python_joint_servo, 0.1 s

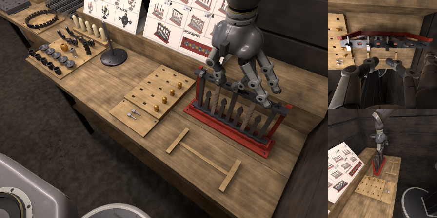R joints -2 36 -35 90 0 69 46, 606 -250 262, 0 -6 -100, -21 -98 6, 17, tips 0 -21 176, 30 115 165, 0 19 178, -30 116 164. Torso joints 834. Base. Camera 170 -303 668, 52 33 -79, 47 -88 -6
arm.servo_j([-0.027, 0.623, -0.606, 1.570, 0.001, 1.207, 0.802])
arm.gripper.move(0.017)
arm.move_thumb(0.000, -0.021, 0.176)
arm.move_index(0.030, 0.115, 0.165)
arm.move_middle(0.000, 0.019, 0.178)
arm.move_ring(-0.030, 0.116, 0.164)
torso.move(0.834)
base.move(0.000, 0.000, 0.000)

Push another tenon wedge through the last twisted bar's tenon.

arm.servo_j([-0.129, 0.564, -0.663, 1.694, 0.020, 1.161, 0.993])
arm.gripper.move(0.018)
arm.move_index(0.030, 0.124, 0.157)
arm.move_middle(0.000, 0.020, 0.178)
arm.move_ring(-0.030, 0.121, 0.160)
